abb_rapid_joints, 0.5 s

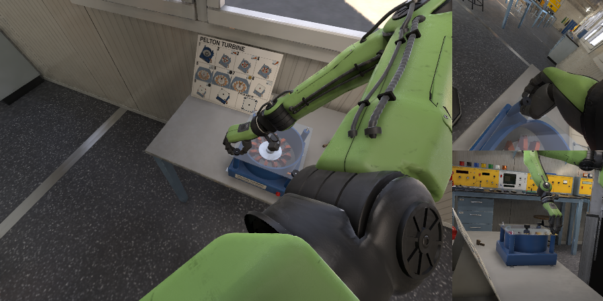R joints -51 109 122 -8 77, 372 -294 174, 1 0 -100, 77 64 1, 17, tips 15 30 124, 24 61 125, 6 63 125, -10 43 56. Torso joints 746. Base. Head -37 57. Camera 104 -43 748, 43 -33 -84, -61 -80 0
MoveAbsJ [-51.5,108.7,122.2,-8.2,76.8], vmax, fine, tool0;
g_MoveTo 16.8;
Set_thumb [15.4,30.0,123.8];
Set_index [23.8,61.2,125.1];
Set_middle [6.1,62.5,124.9];
Set_ring [-10.0,42.9,55.6];
Set_torso [746.3];
Set_base [0.0,0.0,0.0];
Set_head [-37.3,57.3];

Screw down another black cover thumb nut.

MoveAbsJ [-51.9,108.5,128.1,-24.8,94.1], vmax, fine, tool0;
g_MoveTo 1.8;
Set_thumb [18.3,49.2,117.8];
Set_index [22.0,51.7,122.2];
Set_middle [5.8,52.9,121.1];
Set_ring [-10.0,42.5,55.6];
